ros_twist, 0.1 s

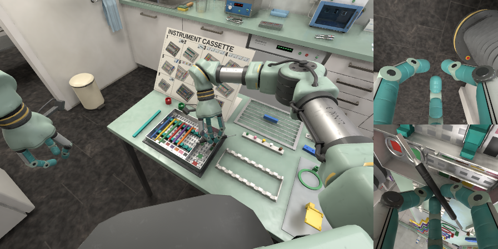R 451 -184 51, -57 -8 -82, 37 -91 -17, 10, tips 0 -12 146, 14 8 147, -9 4 147. L 419 291 143, 0 -1 -100, -4 -100 1, 20, tips 0 18 146, 16 -9 147, -15 -9 147. Base. Head -11 49. Camera 104 -14 561, 64 -13 -75, -20 -98 0

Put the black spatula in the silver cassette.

right_twist: {linear: {x: 0.009, y: 0.020, z: 0.012}, angular: {x: 0.11, y: -0.21, z: 0.32}}
right_gripper: {position: 0.000}
right_thumb: {thumb_x: 0.000, thumb_y: 0.000, thumb_z: 0.000}
right_index: {index_x: 0.000, index_y: 0.000, index_z: 0.000}
right_middle: {middle_x: 0.000, middle_y: 0.000, middle_z: 0.000}
left_twist: {linear: {x: 0.000, y: 0.000, z: 0.000}, angular: {x: 0.00, y: 0.00, z: 0.00}}
left_gripper: {position: 0.020}
left_thumb: {thumb_x: 0.000, thumb_y: 0.000, thumb_z: 0.000}
left_index: {index_x: 0.000, index_y: 0.000, index_z: 0.000}
left_middle: {middle_x: 0.000, middle_y: 0.000, middle_z: 0.000}
cmd_vel: {linear: {x: 0.000, y: 0.000}, angular: {z: 0.00}}
head: {pan: 0.00, tilt: 0.00}
